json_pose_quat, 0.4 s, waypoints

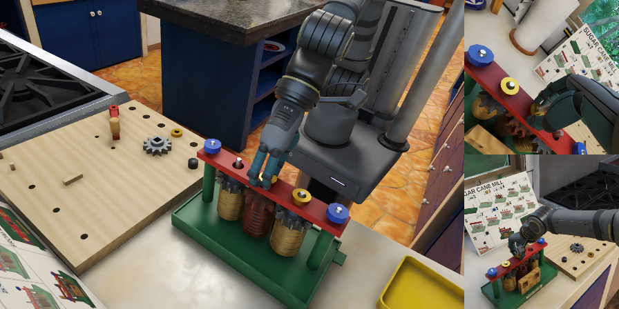R 514 95 157, 0 -1 -100, 99 11 0, 23, tips 13 22 105, 18 56 105, 3 59 106. Base. Camera 846 267 471, -63 -48 -61, -67 74 11
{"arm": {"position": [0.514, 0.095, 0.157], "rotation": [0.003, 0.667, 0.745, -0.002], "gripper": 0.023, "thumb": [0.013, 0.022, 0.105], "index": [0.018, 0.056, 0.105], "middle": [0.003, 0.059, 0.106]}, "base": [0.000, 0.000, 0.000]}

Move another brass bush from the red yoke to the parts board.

{"arm": {"position": [0.514, 0.095, 0.163], "rotation": [0.002, 0.668, 0.744, -0.002], "gripper": 0.006, "thumb": [0.013, 0.032, 0.102], "index": [0.017, 0.051, 0.104], "middle": [0.004, 0.054, 0.104]}}
